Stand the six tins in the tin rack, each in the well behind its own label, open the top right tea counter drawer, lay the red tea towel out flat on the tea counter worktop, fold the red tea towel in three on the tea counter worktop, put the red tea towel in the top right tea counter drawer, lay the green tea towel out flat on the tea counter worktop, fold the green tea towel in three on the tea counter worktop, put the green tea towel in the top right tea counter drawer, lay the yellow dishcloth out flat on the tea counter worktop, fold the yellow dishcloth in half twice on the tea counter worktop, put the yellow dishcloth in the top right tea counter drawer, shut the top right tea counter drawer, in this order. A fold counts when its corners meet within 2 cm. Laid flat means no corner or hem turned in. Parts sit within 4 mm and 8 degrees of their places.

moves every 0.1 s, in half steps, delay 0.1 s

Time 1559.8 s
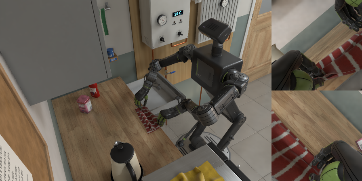C539 R488764532500600500419500441028t515526624i521568625m504568625r487567622l472569610e518736620 L514768494449585487582553521000t516460625i524448626m503447626r488453622l472451610e572703440

R527498514t500497500i500503500m500503500r500505500l500505500
R525498513t500493500i500507500m500507500r500508500l500508500
R520500510
R511504505
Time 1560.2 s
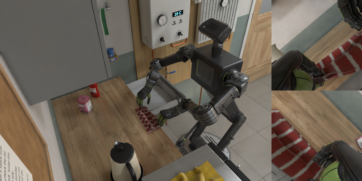C539 R492764534500600500419500441042t515519625i521575626m504575625r487576622l472578609e520736623 L514768494449585487582553521000t516460625i524448626m503447626r488453622l472451610e572703440

R504510500
R503520499
R503526499
R503518499
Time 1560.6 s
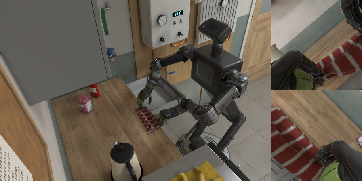C539 R493767535500600500419500441046t515516625i521577626m504577625r487578622l473580609e521738623 L514768494449585487582553521000t516460625i524448626m503447626r488453622l472451610e572703440

hold
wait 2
R503498499
R504498500501500498500t500497500i500503500m500503500r500503500l500503500
R510498504506500494500
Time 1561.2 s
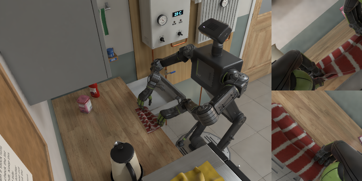C539 R493769535500600500419500441046t515516625i521577626m504577625r487578622l473580609e521738623 L514768494449585487582553521000t516460625i524448626m503447626r488453622l472451610e572703440

R511496505508502491500t500495500i500505500m500505500r500505500l500504500
R512496503509502489500l500503500
R511496502505500492500
R506498501503500495500
